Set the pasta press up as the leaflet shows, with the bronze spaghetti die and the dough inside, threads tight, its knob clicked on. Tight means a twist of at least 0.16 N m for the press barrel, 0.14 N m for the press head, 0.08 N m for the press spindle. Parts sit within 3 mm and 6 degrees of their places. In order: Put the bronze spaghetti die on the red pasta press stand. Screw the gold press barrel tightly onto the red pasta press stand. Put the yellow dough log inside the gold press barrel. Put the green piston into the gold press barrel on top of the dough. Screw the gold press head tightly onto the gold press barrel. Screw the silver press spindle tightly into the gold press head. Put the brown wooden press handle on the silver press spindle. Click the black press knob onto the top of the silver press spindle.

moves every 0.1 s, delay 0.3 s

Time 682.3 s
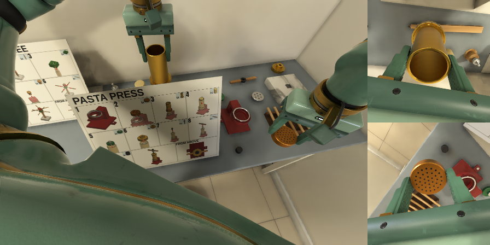C559 R568585289499600501411499545055e625519245 L483570345500600499400500495058e415529327

R498503506
R497509514
R495516523
R493521531
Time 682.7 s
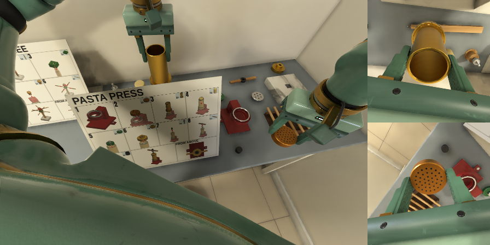C559 R568585289499600501411499545055e624519245 L483570345500600499400500495058e415529327

R491525536
R491528539
R491528539
R491526539
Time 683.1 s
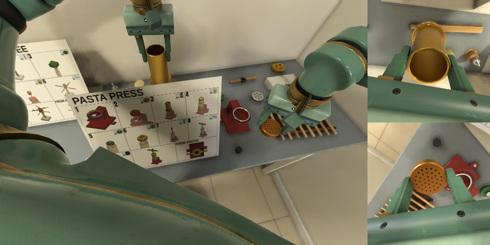C559 R566592299499600500411499545055e620523253 L483570345500600500400500495058e414529327

R491524537
R492522533
R494516524
R497510515
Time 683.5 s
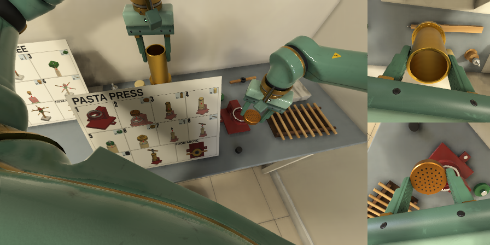C559 R562607318499600500411499545055e609531265 L483570345500600500400500495058e414529327

R499504507
hold
R500498500
hold
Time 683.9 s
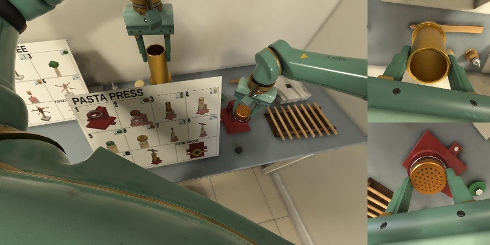C559 R559613327499600501411499545055e600537272 L483570345500600499400500495058e415529327

hold
R500499499
R501500500
R502500500
R502500500
R502501500
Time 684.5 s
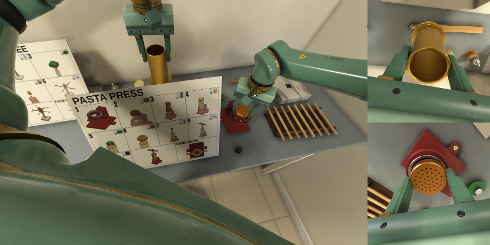C559 R559614328499600501411499545055e600537272 L483570345500600499400500495058e414529327

R501503499
R499504499
R499503499
R500503499
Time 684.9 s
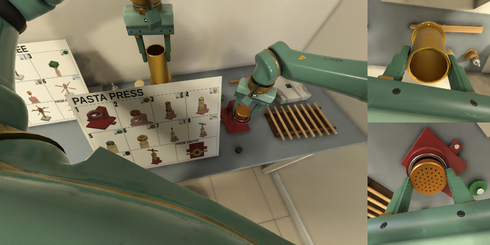C559 R560615329499600501411499545055e600538272 L483570345500600499400500495058e414529327

R500503499
R500502499
R500501499
hold
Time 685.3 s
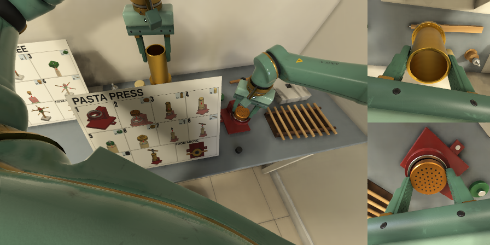C559 R560617329499600501411499545055e600539272 L483570345500600499400500495058e415529327

R500499499500500500514
hold
hold
hold
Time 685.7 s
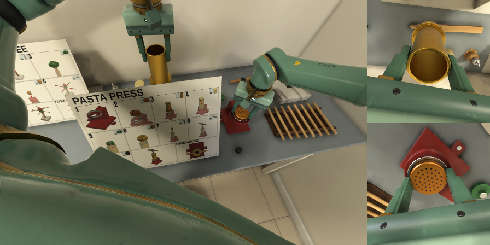C559 R560618328499600501411499545055e599540272 L483570345500600499400500495058e415529327

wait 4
R500500498
hold
hold
hold
R500490499 L508495501500498500500
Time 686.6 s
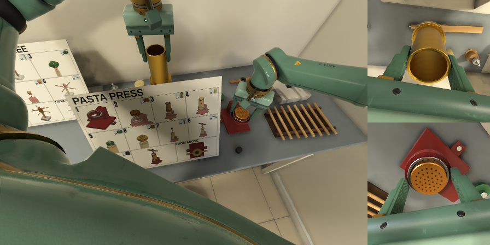C559 R560618328499600501411499545069e600540272 L483570345500600499400500495058e415529327

R501481499 L519493503500497500500
R504476496500501500500 L531490505500495500500
R508475491500502500500 L539488507501493500500
R517477483500504500500 L541487506501492500500
R526479476500506500500 L537488504501493499500
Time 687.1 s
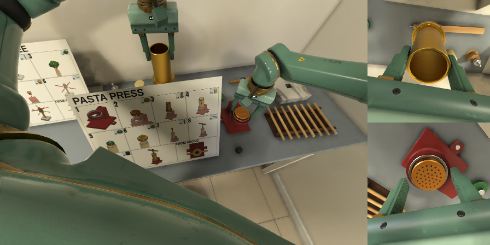C559 R561614328499600501411499545069e601538272 L487569346500600499400499493058e419528329

R532480470500508500500 L527489501501495499500
R535480467499509500500 L517492499501497500500
R535480465499509500500 L513493499500497500500
R535480465499508500500 L515493499500497500500
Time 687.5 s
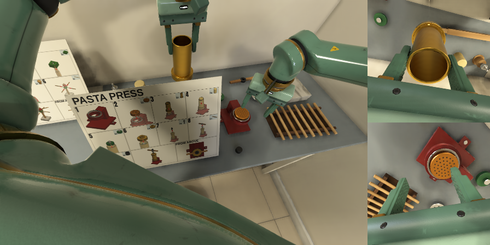C559 R566606323500600501413499549069e609531265 L502565349499600499402499483058e435523333

R536480466499509500500 L525491497500495500500e526496501
R536479466499509500500 L536488495501493500500e534493499
R534481468499508500500 L543486491501491500500
R530483470499507499500 L546486487501490499500
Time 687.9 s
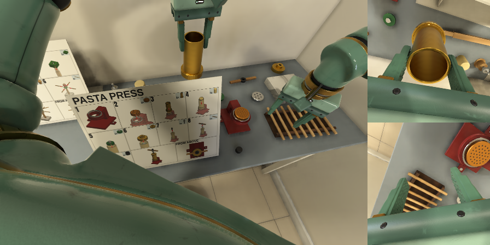C559 R581597309499600502420498560069e623525249 L510563349500600499403499477058e442521333

R523487476499506499500 L541494486500491499500
R515491485499504500500 L534503488500493500500
R507496493 L524509491501495500500
L515510493501497499500
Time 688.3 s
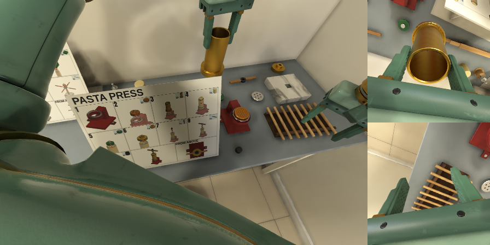C559 R596588295500600502428498570069e631521231 L526559347499600500406499466058e459516332

L508509494500498499500
L506508494500498500500
L511515492500498500500
L517524489500497500500
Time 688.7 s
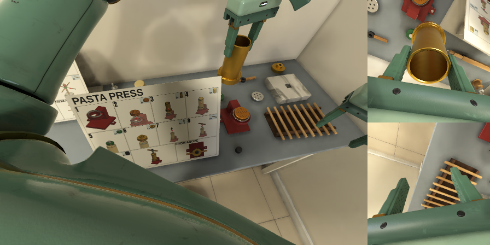C559 R602585290500600501432499573069e632521226 L540562342500600500410500457058e470517330

L522532484500495500500e520521496
R500499499 L524536481500494500500
Re502503498 L524536480500494500500
L521532482500495500500
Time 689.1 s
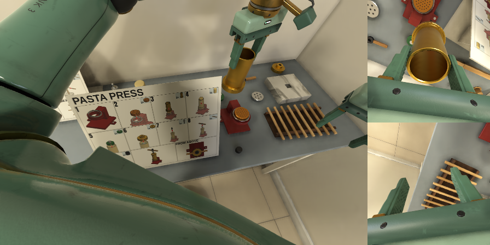C559 R602585290500600501432499573069e632521226 L545569340500600500411500454058e474521329

L516523486500496500500
L510514490500497500500
L504505494
hold
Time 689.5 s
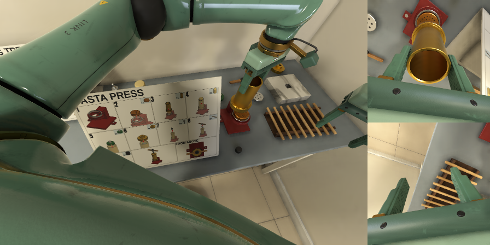C559 R602586290500600501432499573069e632521226 L556585332500600500416500446058e484531326

hold
hold
L500498499
L500497499
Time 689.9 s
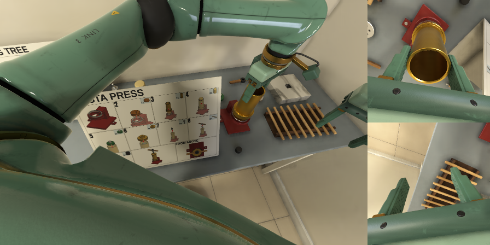C559 R602586290500600501432499573069e632521226 L560592329500600500417500444058e487534325

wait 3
L500498499
L500500499
L500501499
L500502499
L500503499
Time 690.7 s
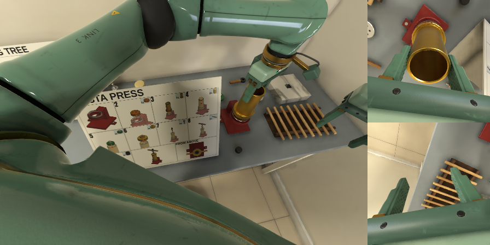C559 R602586290500600501432499573069e632521226 L560592329500600500417500444057e487534324

L499503499
L499502499
L499502499
L499503499
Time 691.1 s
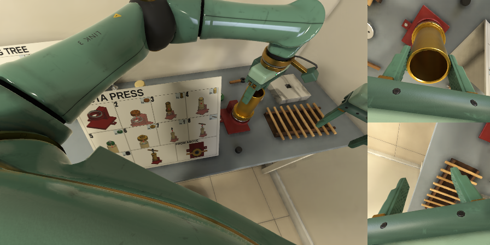C559 R602586290500600501432499573069e632521226 L560593329500600500417500444058e488535324

L499503500
L500502500
L499501499
hold
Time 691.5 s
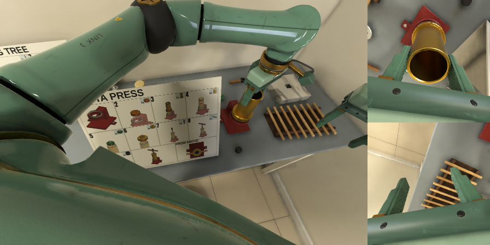C559 R602586290500600501432499573069e632521226 L560596328500600500417500444057e488536324

hold
L499501499500511500500
L499501499500524500500
L499501499500537500500
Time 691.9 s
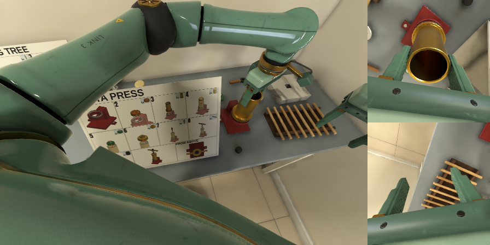C559 R602586290500600501432499573069e632521226 L560597329500600500417500444057e488537324

L499501499500548500500
L499501499500552500500
L499501499500553500500
L499501499500553500500
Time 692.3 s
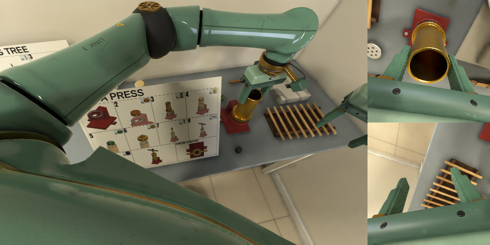C559 R602586290500600501432499573069e632521226 L560597329500600500403500474057e488539324

L499501499500553500500
L499501499500553500500
L500501499500553500500
L500501499500553500500e502516497
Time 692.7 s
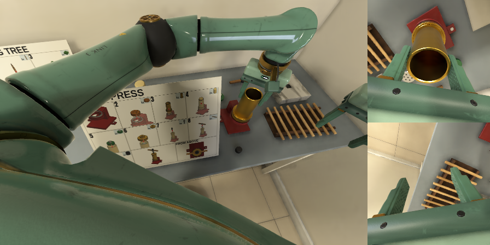C559 R602586290500600501432499573069e632521226 L560597329500600500420500560057e488544324

L500501499500553500500
L500501499500553500500
L500501499500553500500
L500501499500553500500
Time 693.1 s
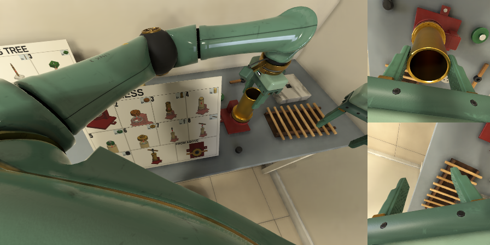C559 R602585290500600501432499573069e632521226 L560596329500600500488500599057e488548323

L500501499500553500500
L500501499500553500500
L501501499500553500500
L501501499500553500500
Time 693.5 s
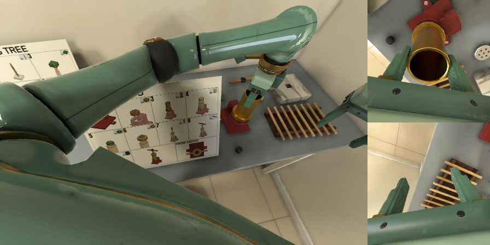C559 R602585290500600501432499573069e632521226 L560596329500600500563500577057e489553321

L500501498500553500500
L500501498500553500500e504513492
L500501498500553500500
L500501498500553500500
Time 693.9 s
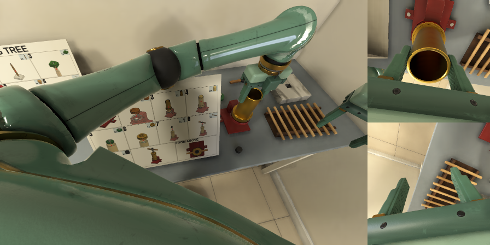C559 R602585290500600501432499573069e632521226 L560596329500600500600500507057e490556319

L500501498500553500500e502504497
L500501498500553500500
L500501498500553501500e500499500
L500501498500553501500
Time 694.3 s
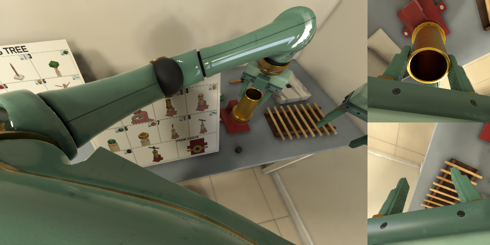C559 R602585290500600501432499573069e632521226 L560597329500600500574500433057e491561317

L499501498500551500500
L499501498500541500500
L499501498500530500500
L499501498500516500500
